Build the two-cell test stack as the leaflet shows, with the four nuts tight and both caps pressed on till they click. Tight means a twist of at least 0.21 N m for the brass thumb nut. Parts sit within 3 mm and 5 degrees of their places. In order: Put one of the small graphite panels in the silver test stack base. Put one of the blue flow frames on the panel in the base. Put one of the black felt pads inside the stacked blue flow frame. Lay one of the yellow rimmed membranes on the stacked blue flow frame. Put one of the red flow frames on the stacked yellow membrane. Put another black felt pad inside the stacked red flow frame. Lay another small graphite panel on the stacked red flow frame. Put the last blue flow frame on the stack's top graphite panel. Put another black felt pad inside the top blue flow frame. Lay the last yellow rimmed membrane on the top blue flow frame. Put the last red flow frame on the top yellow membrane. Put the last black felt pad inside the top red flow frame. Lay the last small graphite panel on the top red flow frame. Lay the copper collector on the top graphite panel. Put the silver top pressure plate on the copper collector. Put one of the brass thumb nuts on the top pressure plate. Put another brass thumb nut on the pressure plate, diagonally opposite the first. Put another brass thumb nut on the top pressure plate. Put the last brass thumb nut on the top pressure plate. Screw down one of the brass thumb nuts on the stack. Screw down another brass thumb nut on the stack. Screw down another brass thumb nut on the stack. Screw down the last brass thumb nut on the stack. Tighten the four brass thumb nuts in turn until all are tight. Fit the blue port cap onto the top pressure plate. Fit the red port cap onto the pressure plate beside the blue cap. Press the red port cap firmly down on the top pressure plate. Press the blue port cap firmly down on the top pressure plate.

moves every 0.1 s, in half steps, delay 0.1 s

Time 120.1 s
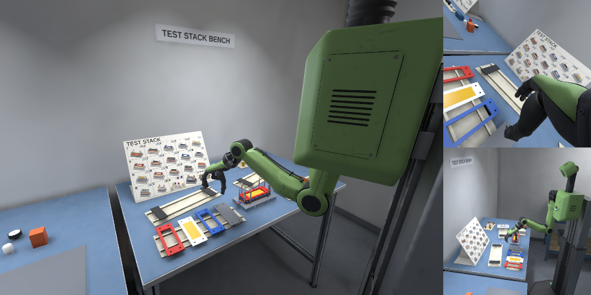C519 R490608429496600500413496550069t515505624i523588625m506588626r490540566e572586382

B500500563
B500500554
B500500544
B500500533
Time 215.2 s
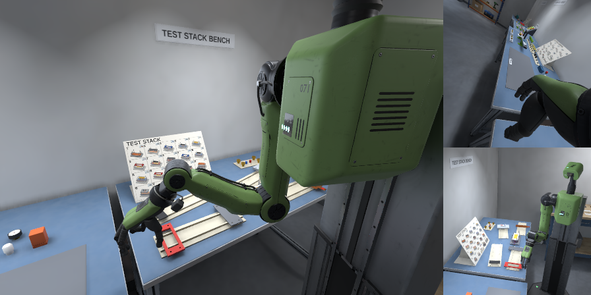C519 R448607349500600500403500475069t515505624i524589626m507588625r490541566e536586374

R500500500 B498500564
B498500560
B498500556
B498500550
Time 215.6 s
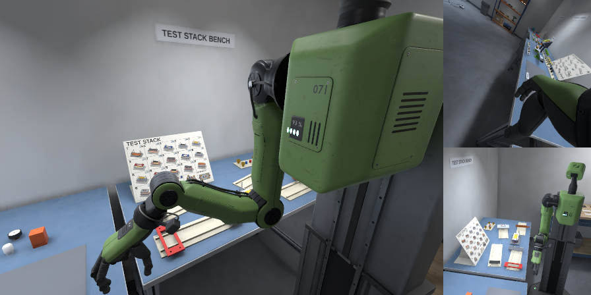C519 R449607328500600500409500458069t515505624i524589626m507588625r490541566e531586369

R500500500 B498500544
B499500539
B499500533
R500500500 B499500527
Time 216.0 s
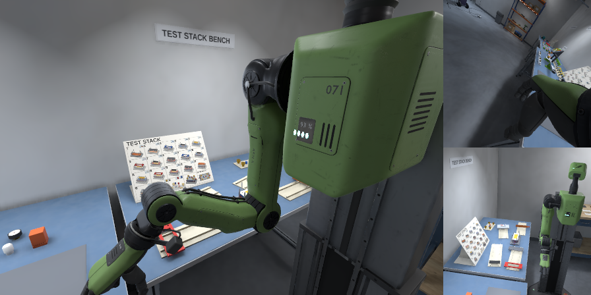C519 R452607315500600500415500447069t515505624i524589626m507588625r490541566e528586365

B499500521
B500500514
R500500502 B500500507
hold
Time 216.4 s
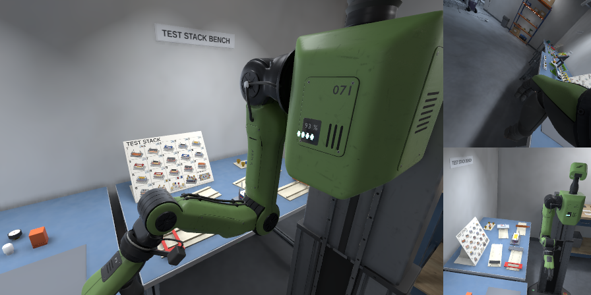C519 R453607310500600500418500443069t515505624i524589626m507588625r490541566e527586364

hold
hold
R500506516500504502500
R499514537501508504500
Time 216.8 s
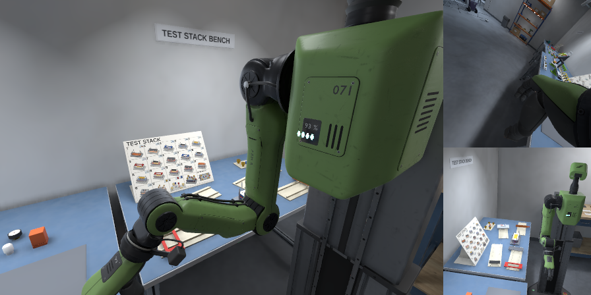C519 R453607311499600500417499444069t515505624i524589626m507588625r490541566e528586365

R501522564500512508500
R501526584501516512500
R502528596501514512500
R503526600503512512500
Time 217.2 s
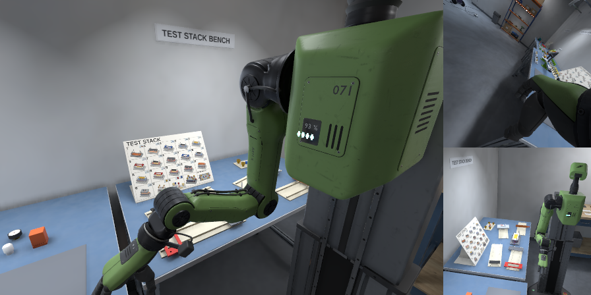C519 R453613328492600501412493453069t515505624i524589626m507588625r490541566e532584386

R505526598502510510500
R505524598502506508500
R505524600
R505522598
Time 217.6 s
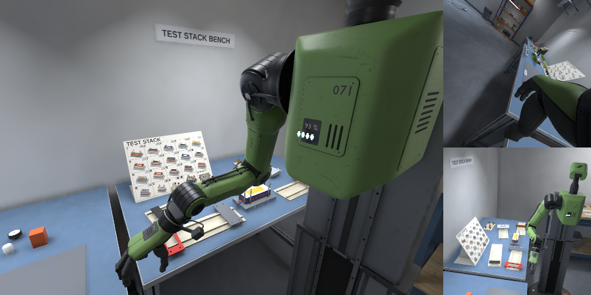C519 R454618349487599503410489457069t515505624i524589626m507588625r490541566e531570415

R505522598501498498500
R505520598503496493500
R503518598504494489500
R501518598505494485500
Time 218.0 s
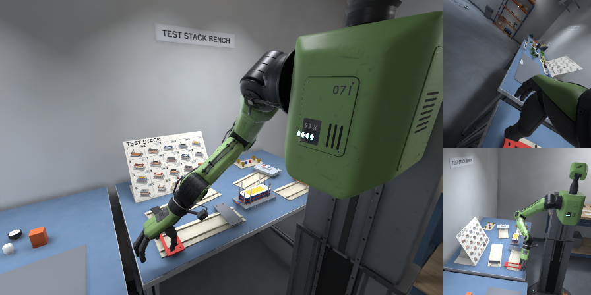C519 R455622371491600504411494454069t515505624i524589626m507588625r490541566e518545437

R500518597506494480500
R498516589507494478500
R497510566508496480500
R500504543507498486500
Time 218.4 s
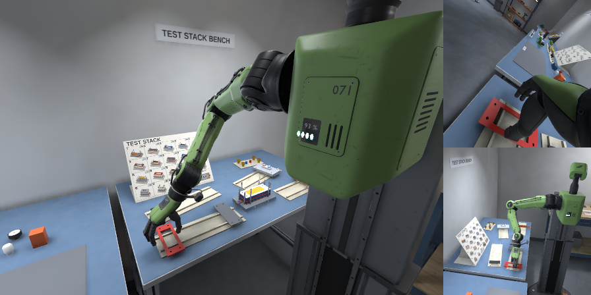C519 R456626389506600508414509451069t515505624i524589626m507588625r490541566e497522442

R501502520
R502500508501500498500
hold
hold
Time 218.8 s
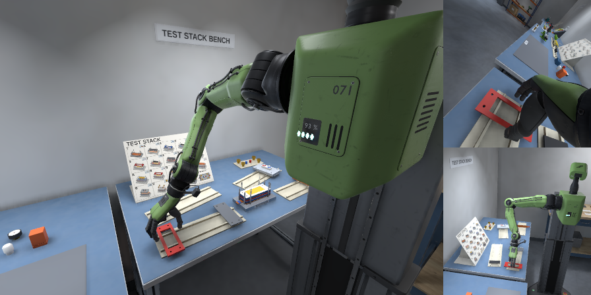C519 R456626392509599509414512451069t515505624i524589626m507588625r490541566e494518442

R500504500498498500500
R502510500497498503500
R502516501493498504500
R503520503491496504500
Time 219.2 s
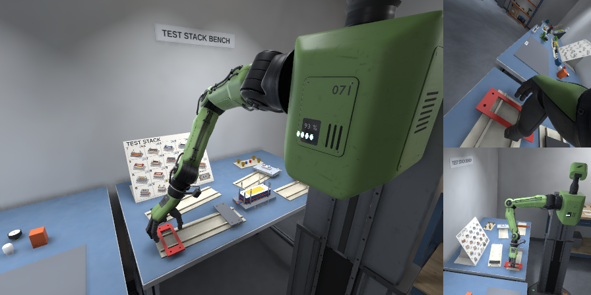C519 R456628392507600506414509449069t515505624i524589626m507588625r490541566e499522443

R503522503491498506500
R502522500494500508500
R501516498496500507500
R502510500497500505500
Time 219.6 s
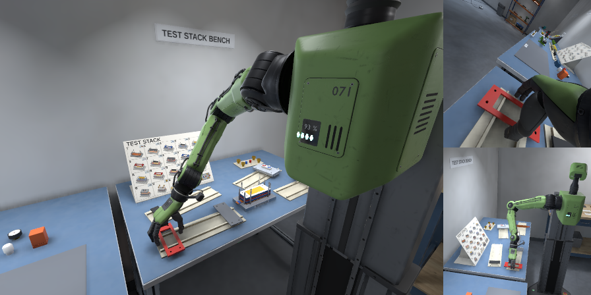C519 R456633392503600501415503448069t515505624i524589626m507588625r490541566e507529443

hold
hold
hold
Rt500509500i500494500m500492500
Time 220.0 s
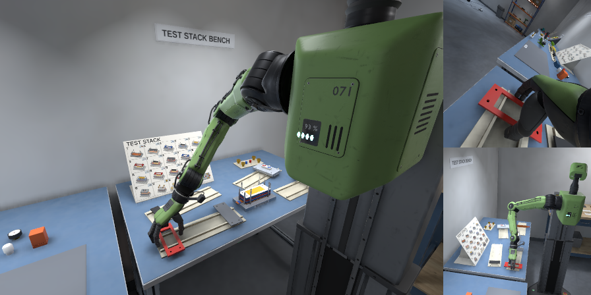C519 R456633392502600501415502448069t515505624i524589626m507588625r490541566e508530443

Rt500513500i500490500m500488500
Rt500513500i500490500m500488500
Rt500499500i500495500m500499500
Rt501505500i500501500m500498499
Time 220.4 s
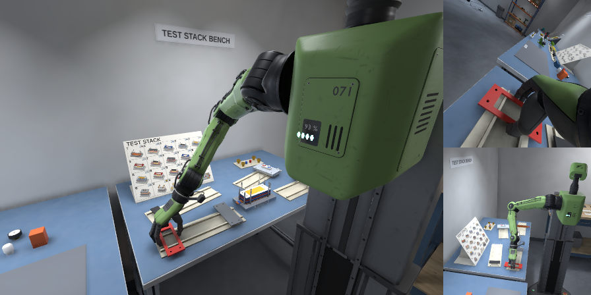C519 R456633392502600501415502448055t515511624i524581626m507581626r490541566e508530443

Rt501511499i499499499m500496498r500500497
Rt501516498i499497499m499494498
Rr500500497
Rt500515499i500493500m500490499r500500497
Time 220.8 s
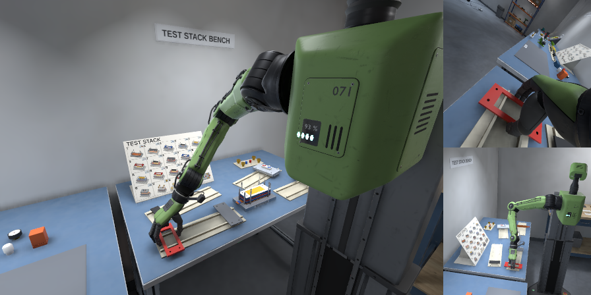C519 R456633392502600501415502448054t515514624i523583625m506582625r490541563e508530443

Ri500492500
R500496500500500500500r500500497
R500492500500500498500t500515498r500500497
R500486500503500495500
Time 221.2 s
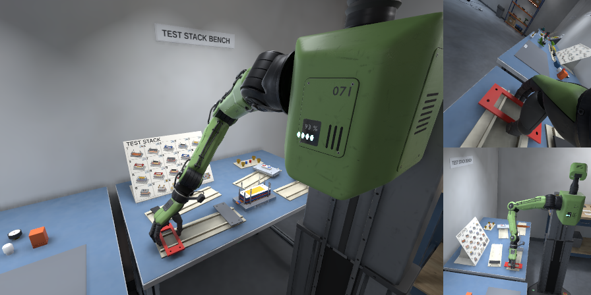C519 R456632392503600501415503448053t515513625i524581626m507581626r490541559e507529443

R498478499506500492500i500494499r500501497
R496476484507500496500
R496480466508504506500
R495482444504506516500r500501499
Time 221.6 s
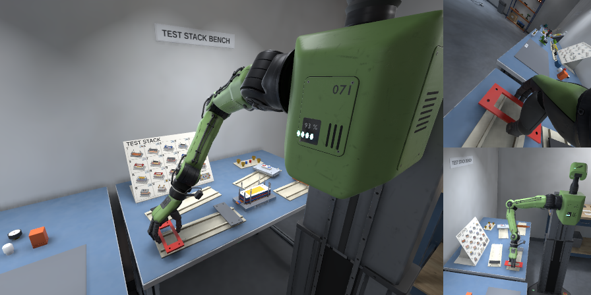C519 R456628389503600506414506449053t515513625i524581625m507581626r490542557e503526443

R496484421499508521500
R493484403497506521500
R492482397494506518500
R490480396495504514500
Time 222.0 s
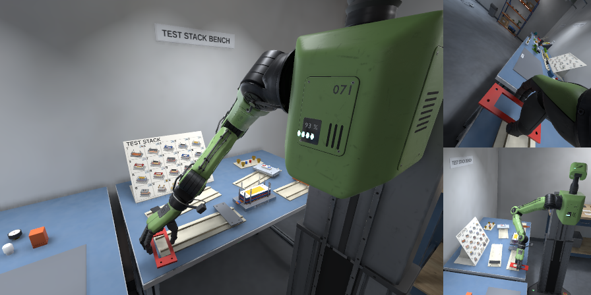C519 R454624370489599504412492454053t515513625i524581625m507581626r490542556e520549435

R488478398494504510500
R488476398496502507500
R489474402495502503500
R489472400494500501500
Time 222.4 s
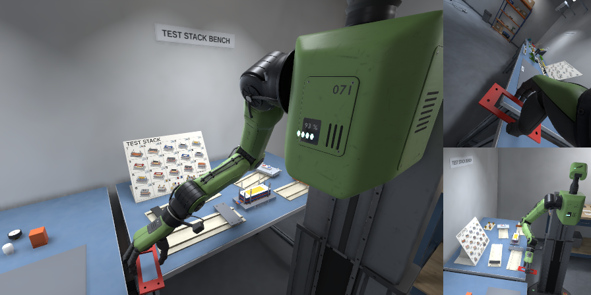C519 R451619348484599501411486456053t515513625i524581625m507581626r490542556e530571414

R489472402496496499500
R491472401497494497500
R493470401497492495500
R495468402496490493500
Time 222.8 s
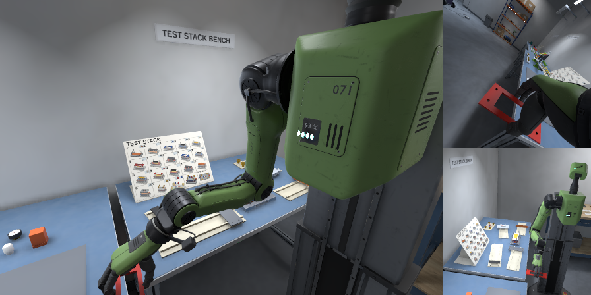C519 R449613327486599497413486453053t515513625i524581625m507581626r490542556e531583388

R496468406496488493500
R498472420496488493500
R499480443499490494500
R500488467
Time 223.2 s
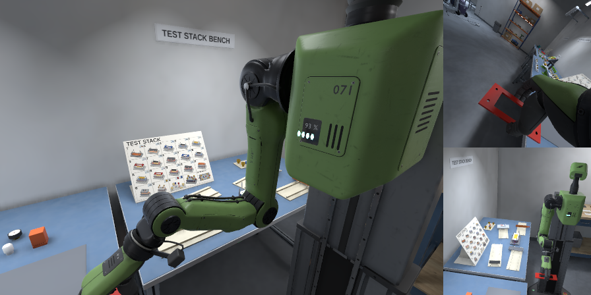C519 R448607310491599495416490446053t515513625i524581625m507581626r490542556e528586367

R501496487498498499500
hold
R502500500
hold
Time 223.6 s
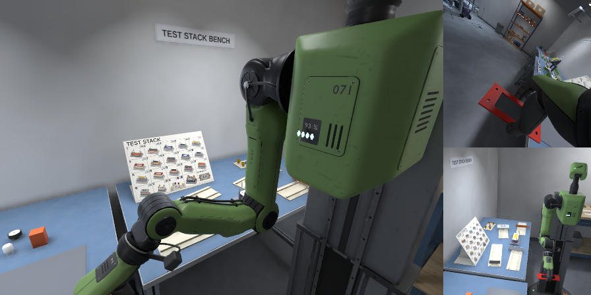C519 R448607308492599494417490446053t515513625i524581625m507581626r490542556e527586366

Rt502516498m499491498r500501500
hold
B500500497
B500500491
B499500483
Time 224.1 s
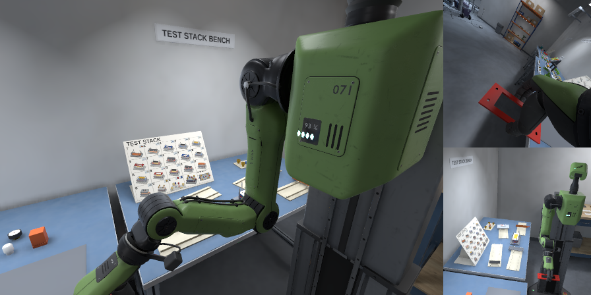C519 R448607309492599494416490446053t516513625i524581625m506581626r490543556e528586366

B499500476
R500500502 B499500469
B499500463
R499500502 B498500456
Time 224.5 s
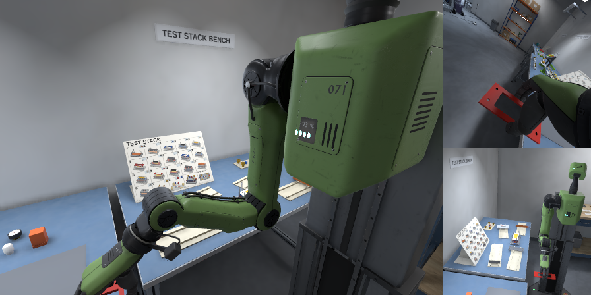C519 R447607319491599495412490453053t516513625i524581625m506581626r490543556e531586370

R500498502500500500500t500516498i499494500 B498500450
R500498502 B498500445
B498500440
B498500435
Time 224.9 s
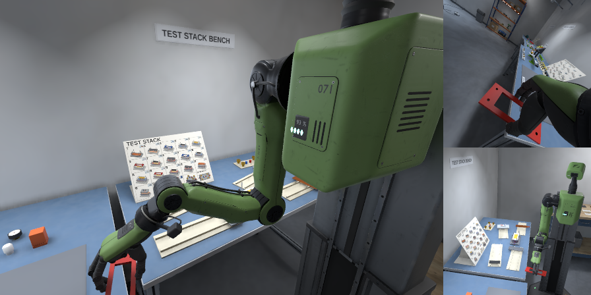C519 R446607338491599496406490467053t515513625i523581625m506581626r490543556e537586376

B498500431
B498500427
B497500424
Rt499515498m500491498 B497500421
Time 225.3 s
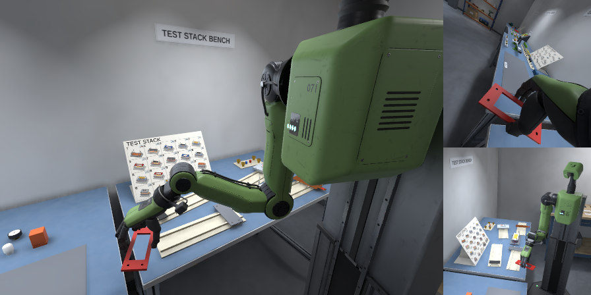C519 R449607364490599499401490488053t515513625i523581626m506581626r490543556e546586382

B497500419
B497500416
R500500502 B497500415
B497500415
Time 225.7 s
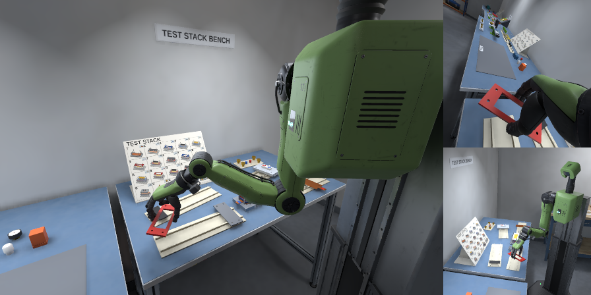C519 R459607393490599501401490513053t514513624i523581626m506581626r490543556e558586386

B497500415
R500500500500500500500 B497500415
B497500417
B497500419
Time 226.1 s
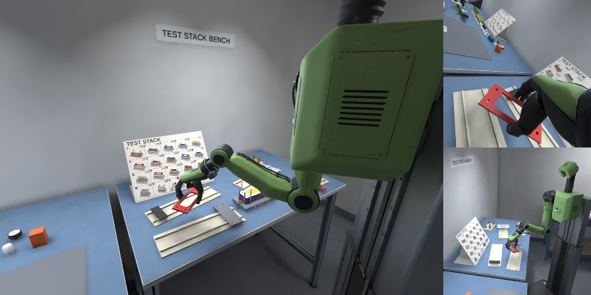C519 R478607418491599504408490537053t514513624i523581626m506581626r490543556e571586387

B498500420
B498500424
B497500428
B497500432
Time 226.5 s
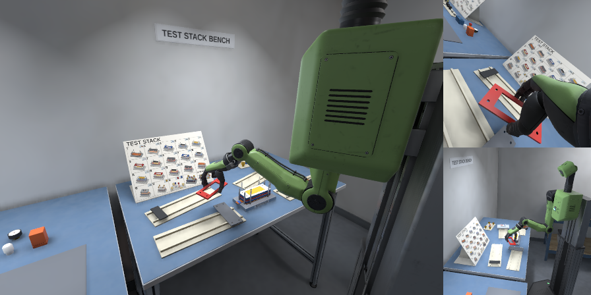C519 R499607438492599506419490558053t514513624i523581626m506581626r490543556e583586385

R501498498 B498500436
B498500441
B498500446
R498500500 B498500452
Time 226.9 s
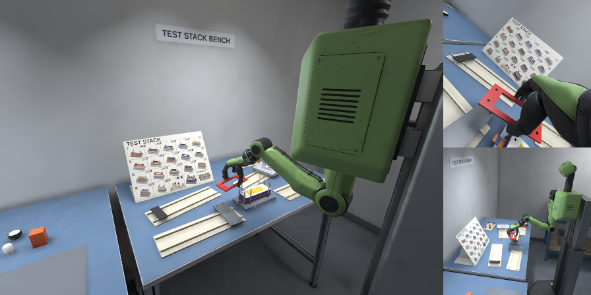C519 R520607448493599507431490572053t514513624i523581626m506581626r490543556e592586381

B498500458
B499500465
B499500471
B499500478
